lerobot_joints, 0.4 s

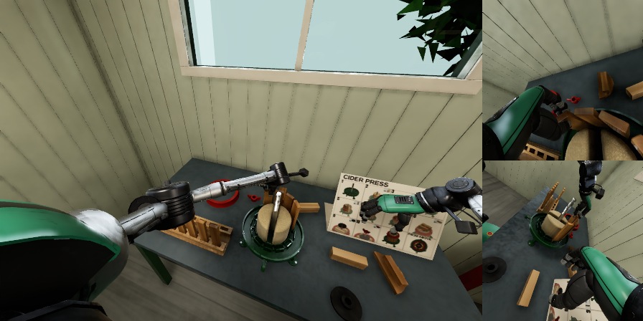R joints 55 32 -40 46 86 -84 -84, 563 -266 271, 0 0 -100, 13 99 0, 65, tips 15 6 124, 21 87 126, 4 87 126, -13 87 122, -27 89 109. L joints 54 18 -66 67 18 -79 83, 602 125 231, 1 0 -100, -83 -56 -1, 9, tips 16 -32 124, 25 -56 126, 6 -56 125, -10 -43 56, -22 -42 51. Torso joints 436. Base. Camera 82 35 771, 75 32 -58, 39 -92 0
{"right_j1.pos": 55.3, "right_j2.pos": 31.6, "right_j3.pos": -39.6, "right_j4.pos": 46.2, "right_j5.pos": 85.6, "right_j6.pos": -83.6, "right_j7.pos": -83.5, "right_grip.pos": 68, "right_thumb_x.pos": 15.2, "right_thumb_y.pos": 6.4, "right_thumb_z.pos": 124.5, "right_index_x.pos": 20.7, "right_index_y.pos": 86.9, "right_index_z.pos": 125.7, "right_middle_x.pos": 4.1, "right_middle_y.pos": 86.9, "right_middle_z.pos": 125.8, "right_ring_x.pos": -12.9, "right_ring_y.pos": 86.8, "right_ring_z.pos": 121.6, "right_little_x.pos": -27.4, "right_little_y.pos": 88.8, "right_little_z.pos": 109.3, "left_j1.pos": 54.4, "left_j2.pos": 17.9, "left_j3.pos": -66.4, "left_j4.pos": 67.2, "left_j5.pos": 17.6, "left_j6.pos": -78.8, "left_j7.pos": 82.7, "left_grip.pos": 9, "left_thumb_x.pos": 16.1, "left_thumb_y.pos": -32.3, "left_thumb_z.pos": 124.0, "left_index_x.pos": 24.6, "left_index_y.pos": -55.8, "left_index_z.pos": 125.8, "left_middle_x.pos": 5.6, "left_middle_y.pos": -55.9, "left_middle_z.pos": 124.9, "left_ring_x.pos": -10.1, "left_ring_y.pos": -43.2, "left_ring_z.pos": 55.6, "left_little_x.pos": -22.0, "left_little_y.pos": -42.2, "left_little_z.pos": 50.9, "t1.pos": 435.6, "forward.pos": 0.0, "left.pos": 0.0, "turn_left.pos": 0.0}

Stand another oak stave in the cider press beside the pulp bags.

{"right_j1.pos": 55.4, "right_j2.pos": 31.5, "right_j3.pos": -39.6, "right_j4.pos": 46.0, "right_j5.pos": 85.6, "right_j6.pos": -83.6, "right_j7.pos": -83.6, "right_grip.pos": 67, "right_thumb_x.pos": 14.9, "right_thumb_y.pos": 6.3, "right_thumb_z.pos": 124.5, "right_index_x.pos": 20.7, "right_index_y.pos": 86.9, "right_index_z.pos": 125.7, "right_middle_x.pos": 4.1, "right_middle_y.pos": 87.1, "right_middle_z.pos": 125.9, "right_ring_x.pos": -12.8, "right_ring_y.pos": 87.6, "right_ring_z.pos": 121.6, "right_little_x.pos": -27.4, "right_little_y.pos": 88.5, "right_little_z.pos": 109.4, "left_j1.pos": 55.3, "left_j2.pos": 15.2, "left_j3.pos": -67.0, "left_j4.pos": 63.1, "left_j5.pos": 17.3, "left_j6.pos": -79.0, "left_j7.pos": 81.6, "left_grip.pos": 0, "left_thumb_x.pos": 18.3, "left_thumb_y.pos": -52.3, "left_thumb_z.pos": 117.0, "left_index_x.pos": 21.6, "left_index_y.pos": -46.4, "left_index_z.pos": 121.8, "left_middle_x.pos": 5.2, "left_middle_y.pos": -45.9, "left_middle_z.pos": 119.9, "left_ring_x.pos": -10.2, "left_ring_y.pos": -43.5, "left_ring_z.pos": 55.5, "left_little_x.pos": -21.4, "left_little_y.pos": -41.7, "left_little_z.pos": 51.2, "t1.pos": 435.6, "forward.pos": 0.0, "left.pos": 0.0, "turn_left.pos": 0.0}
